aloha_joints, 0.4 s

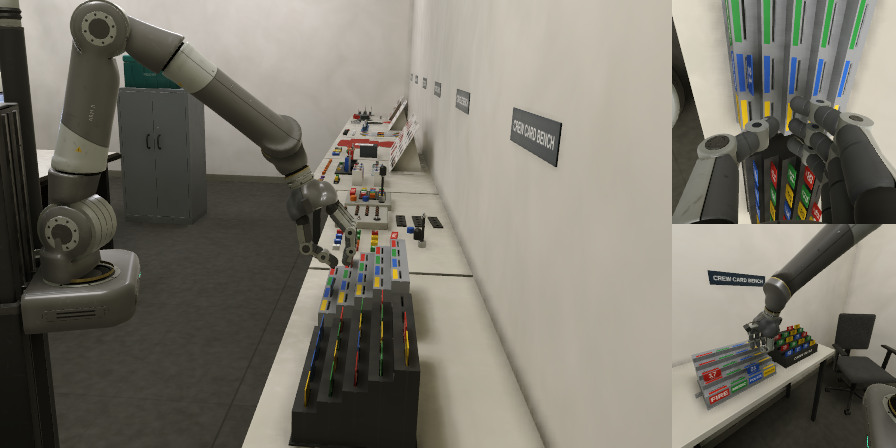R joints 20 6 18 122 -29 32 25, 590 -64 163, 43 -15 -89, 84 -29 46, 11, tips 0 -18 175, 30 16 178, 0 16 178, -30 16 178. Torso joints 655. Base. Camera 248 -1273 567, 26 93 -26, 97 -26 2
[0.350, 0.100, 0.311, 2.133, -0.502, 0.557, 0.431, 0.07, 0.000, -0.018, 0.175, 0.030, 0.016, 0.178, 0.000, 0.016, 0.178, -0.030, 0.016, 0.178, 0.655, 0.000, 0.000, 0.000]

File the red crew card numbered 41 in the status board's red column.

[0.529, 0.125, 0.260, 2.046, -0.278, 0.585, 0.007, 0.08, 0.000, -0.018, 0.175, 0.030, 0.016, 0.178, 0.000, 0.016, 0.178, -0.030, 0.016, 0.178, 0.655, 0.000, 0.000, 0.000]
